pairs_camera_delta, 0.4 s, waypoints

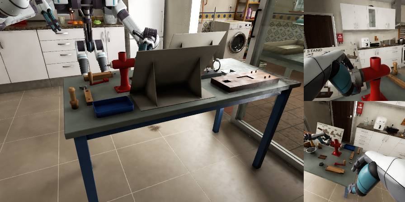R -565 -438 1112, 28 73 62, 38 51 -77, 46, tips 22 25 153, 34 91 155, 9 91 155. L -68 -217 1032, -36 92 -13, -35 -1 94, 32, tips 21 -20 153, 22 -90 155, 9 -56 78. Base. Camera 1230, 1 -88 -47

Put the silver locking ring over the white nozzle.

R: position x=-1 y=+0 z=+0 grip=+1 thumb thumb_x=+0 thumb_y=+0 thumb_z=+0 index index_x=+0 index_y=+0 index_z=+0 middle middle_x=+0 middle_y=+0 middle_z=+0 | L: position x=+6 y=-2 z=+1 rotation rx=-0.1 ry=+0.2 rz=+0.0 grip=-15 thumb thumb_x=+3 thumb_y=-18 thumb_z=-3 index index_x=+3 index_y=+16 index_z=-3 middle middle_x=+0 middle_y=+0 middle_z=+0 | base forward=+0 left=+0 turn_left=-0.1
